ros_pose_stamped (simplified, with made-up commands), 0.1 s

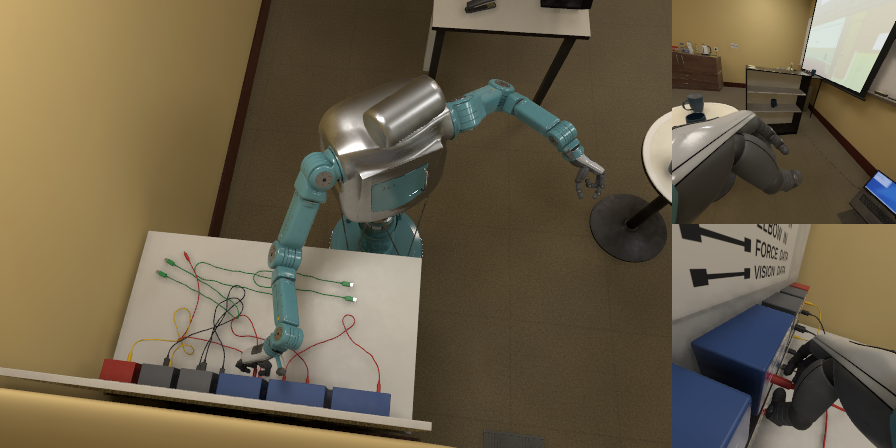R 471 -655 155, 39 -26 -88, -55 -83 0, 12, tips 17 27 106, 18 66 107, 6 43 74. L 391 559 232, 69 -32 -64, -42 -91 0, 17, tips 15 -25 124, 15 -69 125, 6 -43 74. Base. Camera 755 -426 1781, -36 11 -92, 39 92 -4
right_pose: {position: {x: 0.4713, y: -0.6552, z: 0.1554}, orientation: {x: 0.929, y: -0.280, z: 0.231, w: 0.072}}
right_gripper: {position: 0.0124}
right_thumb: {thumb_x: 0.0169, thumb_y: 0.0274, thumb_z: 0.1064}
right_index: {index_x: 0.0175, index_y: 0.0664, index_z: 0.1072}
right_middle: {middle_x: 0.0062, middle_y: 0.0432, middle_z: 0.0739}
left_pose: {position: {x: 0.3909, y: 0.5589, z: 0.2317}, orientation: {x: 0.885, y: -0.195, z: 0.412, w: 0.093}}
left_gripper: {position: 0.0167}
left_thumb: {thumb_x: 0.0149, thumb_y: -0.0247, thumb_z: 0.1244}
left_index: {index_x: 0.0152, index_y: -0.0694, index_z: 0.1254}
left_middle: {middle_x: 0.0063, middle_y: -0.0434, middle_z: 0.0737}
base: {forward: 0.0000, left: 0.0000, turn_left: 0.000}

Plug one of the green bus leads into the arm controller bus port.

right_pose: {position: {x: 0.4504, y: -0.6424, z: 0.1645}, orientation: {x: 0.929, y: -0.277, z: 0.235, w: 0.070}}
right_thumb: {thumb_x: 0.0169, thumb_y: 0.0276, thumb_z: 0.1063}
right_index: {index_x: 0.0175, index_y: 0.0661, index_z: 0.1072}
right_middle: {middle_x: 0.0062, middle_y: 0.0433, middle_z: 0.0742}
left_pose: {position: {x: 0.3908, y: 0.5590, z: 0.2317}, orientation: {x: 0.885, y: -0.195, z: 0.412, w: 0.093}}
left_gripper: {position: 0.0169}
left_thumb: {thumb_x: 0.0144, thumb_y: -0.0248, thumb_z: 0.1247}
left_index: {index_x: 0.0151, index_y: -0.0690, index_z: 0.1254}
left_middle: {middle_x: 0.0058, middle_y: -0.0435, middle_z: 0.0733}
base: {forward: 0.0002, left: -0.0001, turn_left: 0.001}
